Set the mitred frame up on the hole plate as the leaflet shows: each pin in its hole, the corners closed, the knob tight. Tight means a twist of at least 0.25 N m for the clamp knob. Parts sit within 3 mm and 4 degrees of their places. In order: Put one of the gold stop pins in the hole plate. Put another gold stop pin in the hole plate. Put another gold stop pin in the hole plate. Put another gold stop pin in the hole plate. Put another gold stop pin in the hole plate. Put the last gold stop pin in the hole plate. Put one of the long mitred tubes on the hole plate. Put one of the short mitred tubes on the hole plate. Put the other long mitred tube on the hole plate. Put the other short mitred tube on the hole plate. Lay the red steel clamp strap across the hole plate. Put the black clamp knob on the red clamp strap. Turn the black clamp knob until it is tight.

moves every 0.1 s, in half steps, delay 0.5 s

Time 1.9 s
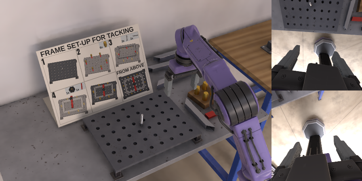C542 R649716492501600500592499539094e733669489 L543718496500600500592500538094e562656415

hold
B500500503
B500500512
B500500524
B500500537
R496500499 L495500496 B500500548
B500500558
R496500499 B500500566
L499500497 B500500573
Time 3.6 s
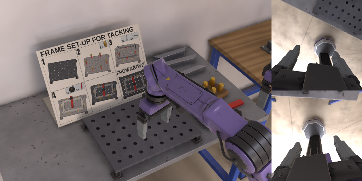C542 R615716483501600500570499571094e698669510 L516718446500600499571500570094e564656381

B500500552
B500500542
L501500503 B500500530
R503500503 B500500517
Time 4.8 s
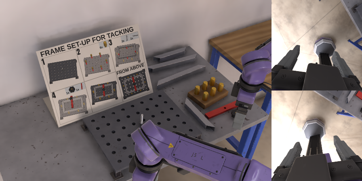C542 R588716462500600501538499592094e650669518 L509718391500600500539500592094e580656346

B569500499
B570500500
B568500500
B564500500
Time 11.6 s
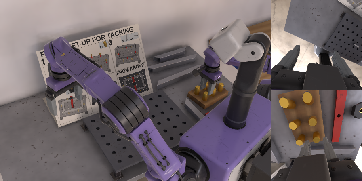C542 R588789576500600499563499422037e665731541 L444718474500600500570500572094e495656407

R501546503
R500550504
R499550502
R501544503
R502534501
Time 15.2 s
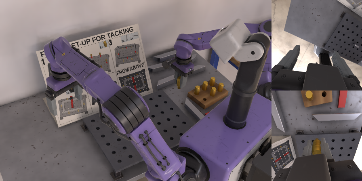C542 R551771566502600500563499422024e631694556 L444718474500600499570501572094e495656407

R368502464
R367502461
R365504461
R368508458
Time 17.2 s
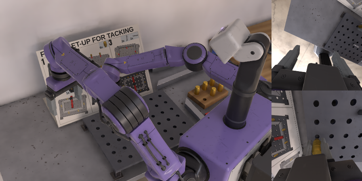C542 R479788544500600499563499422024e560711536 L444718474500600499570500572094e495656407

R506506500
R504508500
R503510499
R501512498
R501512498
R501510498
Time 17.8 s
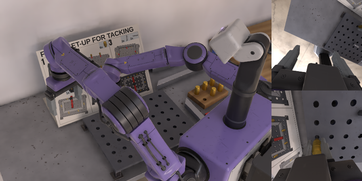C542 R480788544500600499563499422024e561711536 L444718474500600500570500572094e495656407

R502508501
R502508501
hold
hold
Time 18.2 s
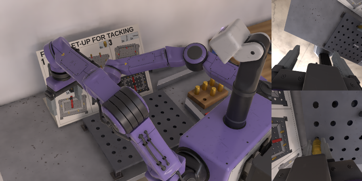C542 R480790544500600499563499422024e561711537 L444718474500600499570500572094e495656407

hold
hold
R498500499
hold
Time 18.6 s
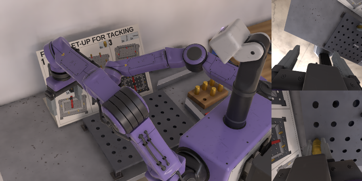C542 R480792544500600499563499422024e561712537 L444718474500600499570500572094e495656407

R498504499
R500506500
R500510500
R500514500
R498516499
R498516499
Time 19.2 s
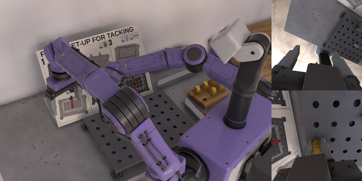C542 R480792544500600499563499422024e560713537 L444718474500600499570500572094e495656407

R500514500
R500510500
R501508498
hold
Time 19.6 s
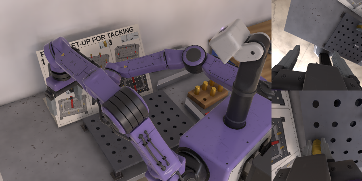C542 R480794544500600499563499422024e560714536 L444718474500600499570500572094e495656407

hold
R501502498500500500514
hold
hold
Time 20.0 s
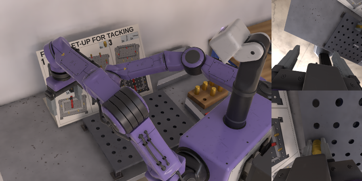C542 R480797544500600499563499422024e560716536 L444718474500600499570500572094e495656407

hold
hold
hold
R500488500
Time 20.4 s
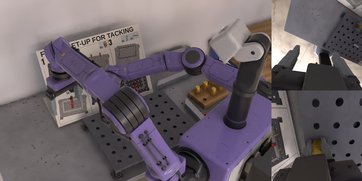C542 R480797544500600499563499422038e560716536 L444718474500600500570500572094e495656407

R501476498
R501458498
R503446499
R502430501
R507418503
R529412514
R557414525
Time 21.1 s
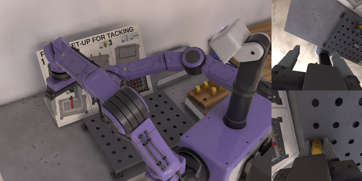C542 R480796544500600499563499422038e560715536 L444718474500600499570500572094e495656407

R586432539
R605454544
R618472550e606452558
R624484552e615460553
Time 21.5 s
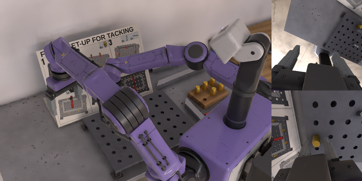C542 R480786544500600500563500422038e562709537 L444718474500600499570500572094e495656407

R624490550e616468544
R624496550
R625500548
R625504548
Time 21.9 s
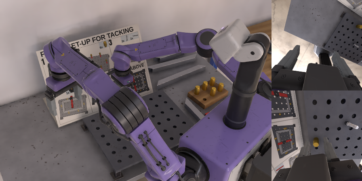C542 R491773549499600500563500422038e574698545 L444718474500600500570500572094e495656407

R629504550
R630502552
R625500553
R622500551
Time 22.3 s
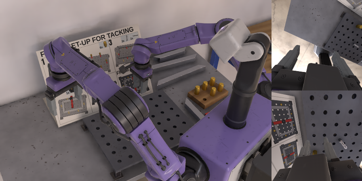C542 R511771557499600500563500422038e593693553 L444718474500600499570500572094e495656407

R622502551
R625504554
R627508560
R625512563
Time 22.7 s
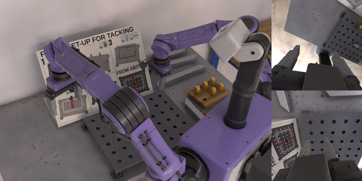C542 R532771566499600500563500422038e613692557 L444718474500600499570500572094e495656407

R621530559
R613550552
R590578538
R565596526
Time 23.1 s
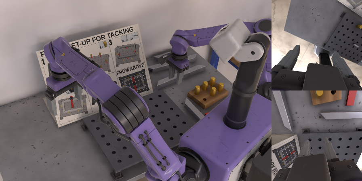C542 R552771574499600500563500422038e632695556 L444718474500600500570500572094e495656407

R537604510
R517602500
R506586496
R503570497
